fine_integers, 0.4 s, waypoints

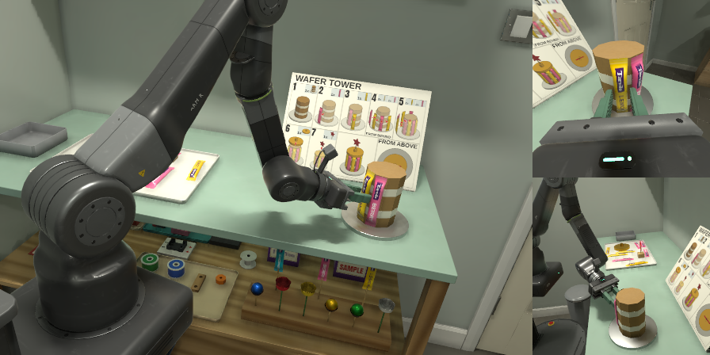R 593 -318 88, 70 -65 -30, -67 -74 3, 30. Base. Camera -304 -429 561, 82 33 -46, 41 -91 9
59289,-31835,8781,20857,-7764,15147,3040,0,0,0

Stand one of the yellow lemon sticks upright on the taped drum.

59266,-31608,8925,20914,-8098,15181,1837,-10,25,1
